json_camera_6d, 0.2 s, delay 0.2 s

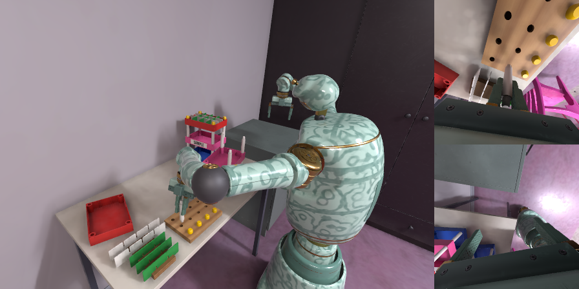R 380 -172 1299, -4 91 42, 96 15 -23, 110. L -141 256 816, -17 97 16, 89 22 -39, 17. Base. Camera 679, 4 -91 -42
{"right": {"position": [0.380, -0.172, 1.299], "rotation": [0.270, -0.391, 0.880, 0.962, 0.149, -0.228], "gripper": 0.110}, "left": {"position": [-0.141, 0.256, 0.816], "rotation": [0.414, -0.079, 0.907, 0.894, 0.224, -0.389], "gripper": 0.017}, "base": [0.000, 0.000, 0.000]}

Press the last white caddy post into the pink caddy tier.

{"right": {"position": [0.380, -0.172, 1.300], "rotation": [0.269, -0.391, 0.880, 0.962, 0.149, -0.228], "gripper": 0.110}, "left": {"position": [-0.130, 0.189, 0.863], "rotation": [0.414, -0.077, 0.907, 0.894, 0.222, -0.390], "gripper": 0.000}, "base": [0.000, 0.000, 0.000]}
